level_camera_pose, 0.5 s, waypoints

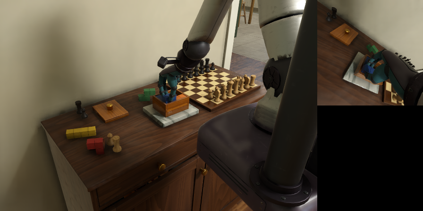R 31 443 821, -2 100 -2, -54 1 84, 19, tips 15 29 124, 24 62 125, 7 63 125, -10 43 56, -22 42 51. Base. Camera 537, 0 51 86, 100 1 0
R508611455498600498446501584019t500500500i500500500m500500500r500500500l500500500 B500500500

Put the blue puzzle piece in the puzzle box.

R508612455499600498445501583005t501514496i499491497m500496499l501499501 B499500500
